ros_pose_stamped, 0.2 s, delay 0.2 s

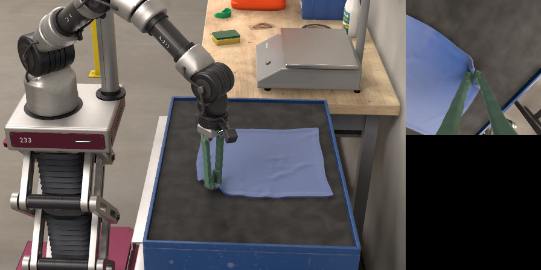R 417 480 980, 0 1 -100, 72 -69 -1, 3. Camera 1754 523 1889, -86 -4 -51, -5 100 0
pose: {position: {x: 0.4175, y: 0.4796, z: 0.9796}, orientation: {x: -0.920, y: -0.391, z: -0.004, w: 0.005}}
gripper: {position: 0.0035}

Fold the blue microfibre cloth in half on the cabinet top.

pose: {position: {x: 0.4105, y: 0.4806, z: 0.9941}, orientation: {x: -0.907, y: -0.421, z: -0.003, w: 0.002}}
gripper: {position: 0.0014}
